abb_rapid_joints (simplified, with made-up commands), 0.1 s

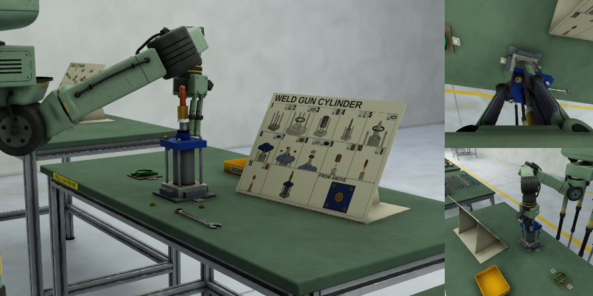R joints 35 116 -87 91 -62 101 43, 706 100 172, -10 -10 -99, 26 -96 7, 19. Torso joints 569. Base. Camera -196 -1355 408, 56 81 -17, 82 -57 0
MoveAbsJ [35.5,115.6,-86.6,91.4,-62.5,100.7,42.5], v10, fine, tool0;
g_MoveTo 18.9;
Set_torso [568.6];
Set_base [0.0,0.0,0.0];

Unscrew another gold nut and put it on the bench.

MoveAbsJ [35.5,115.6,-86.7,91.4,-62.5,100.7,42.6], v10, fine, tool0;
